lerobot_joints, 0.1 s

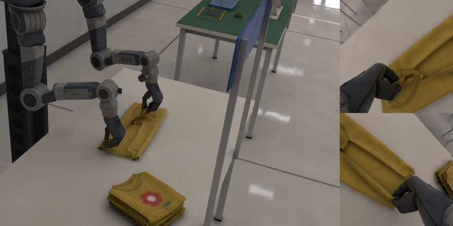R joints 22 12 -32 94 6 -93 4, 410 -169 33, -44 -5 -89, 89 10 -45, 0, tips 13 42 123, 20 53 126, 4 52 126, -12 47 121, -28 49 109. L joints 5 16 -20 91 3 -96 21, 428 126 46, -45 -6 -89, -89 -9 46, 0, tips 16 -43 122, 22 -57 126, 4 -53 124, -12 -49 122, -28 -51 110. Torso joints 654. Base. Camera 1128 -1479 1051, -29 81 -50, 91 40 11
{"right_j1.pos": 22.4, "right_j2.pos": 12.2, "right_j3.pos": -31.7, "right_j4.pos": 93.7, "right_j5.pos": 5.6, "right_j6.pos": -93.5, "right_j7.pos": 3.9, "right_grip.pos": 0, "right_thumb_x.pos": 13.2, "right_thumb_y.pos": 41.6, "right_thumb_z.pos": 122.9, "right_index_x.pos": 20.2, "right_index_y.pos": 52.8, "right_index_z.pos": 126.0, "right_middle_x.pos": 4.0, "right_middle_y.pos": 52.3, "right_middle_z.pos": 126.3, "right_ring_x.pos": -12.1, "right_ring_y.pos": 47.3, "right_ring_z.pos": 121.4, "right_little_x.pos": -27.5, "right_little_y.pos": 49.1, "right_little_z.pos": 109.4, "left_j1.pos": 5.0, "left_j2.pos": 16.3, "left_j3.pos": -19.9, "left_j4.pos": 90.7, "left_j5.pos": 2.8, "left_j6.pos": -96.3, "left_j7.pos": 21.4, "left_grip.pos": 0, "left_thumb_x.pos": 15.8, "left_thumb_y.pos": -43.0, "left_thumb_z.pos": 122.2, "left_index_x.pos": 21.7, "left_index_y.pos": -56.6, "left_index_z.pos": 125.7, "left_middle_x.pos": 4.0, "left_middle_y.pos": -53.4, "left_middle_z.pos": 124.4, "left_ring_x.pos": -12.5, "left_ring_y.pos": -49.2, "left_ring_z.pos": 122.0, "left_little_x.pos": -27.8, "left_little_y.pos": -51.1, "left_little_z.pos": 109.5, "t1.pos": 654.4, "forward.pos": 0.0, "left.pos": 0.0, "turn_left.pos": 0.0}

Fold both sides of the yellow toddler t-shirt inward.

{"right_j1.pos": 22.5, "right_j2.pos": 11.7, "right_j3.pos": -31.8, "right_j4.pos": 94.3, "right_j5.pos": 5.2, "right_j6.pos": -93.0, "right_j7.pos": 3.7, "right_grip.pos": 0, "right_thumb_x.pos": 18.7, "right_thumb_y.pos": 68.4, "right_thumb_z.pos": 109.9, "right_index_x.pos": 19.6, "right_index_y.pos": 33.8, "right_index_z.pos": 117.4, "right_middle_x.pos": 5.1, "right_middle_y.pos": 41.6, "right_middle_z.pos": 121.0, "right_ring_x.pos": -12.1, "right_ring_y.pos": 47.6, "right_ring_z.pos": 121.4, "right_little_x.pos": -27.2, "right_little_y.pos": 49.4, "right_little_z.pos": 109.4, "left_j1.pos": 5.1, "left_j2.pos": 16.2, "left_j3.pos": -19.8, "left_j4.pos": 90.6, "left_j5.pos": 2.6, "left_j6.pos": -95.5, "left_j7.pos": 21.2, "left_grip.pos": 0, "left_thumb_x.pos": 19.1, "left_thumb_y.pos": -66.9, "left_thumb_z.pos": 110.1, "left_index_x.pos": 19.8, "left_index_y.pos": -37.9, "left_index_z.pos": 117.7, "left_middle_x.pos": 4.6, "left_middle_y.pos": -47.1, "left_middle_z.pos": 120.8, "left_ring_x.pos": -12.5, "left_ring_y.pos": -49.1, "left_ring_z.pos": 122.0, "left_little_x.pos": -27.7, "left_little_y.pos": -51.1, "left_little_z.pos": 109.5, "t1.pos": 654.4, "forward.pos": 0.1, "left.pos": 0.0, "turn_left.pos": 0.0}
